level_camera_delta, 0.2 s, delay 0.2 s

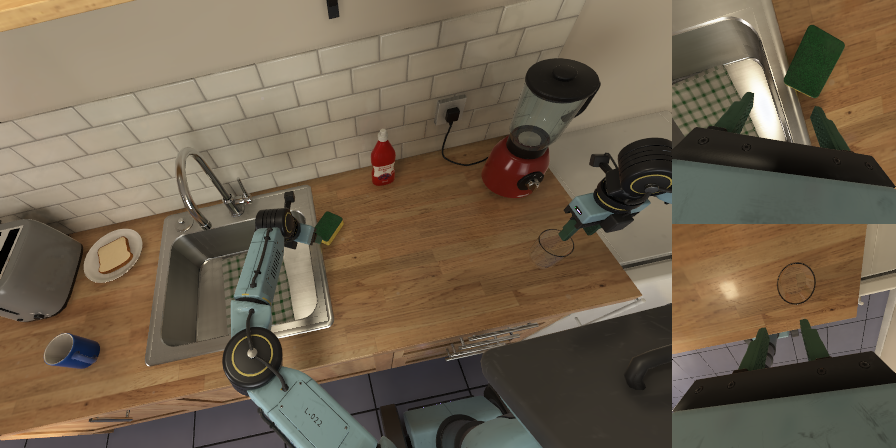R 440 643 336, 0 100 1, 98 0 18, 44. L -193 783 446, 11 93 34, 95 0 -33, 80. Camera 1773, -11 85 52, 99 13 0

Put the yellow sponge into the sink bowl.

R500500500 L548504530494521511500
